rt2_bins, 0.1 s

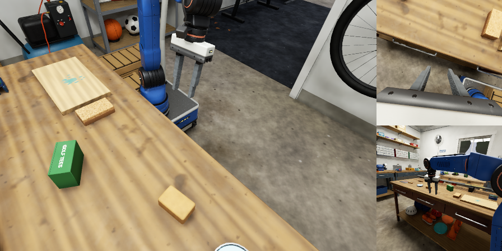R 833 -307 243, 5 -25 -97, -98 -18 0, 56. Camera 1265 -701 691, -49 48 -73, 67 74 4

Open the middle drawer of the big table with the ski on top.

0 136 128 124 122 137 141 143
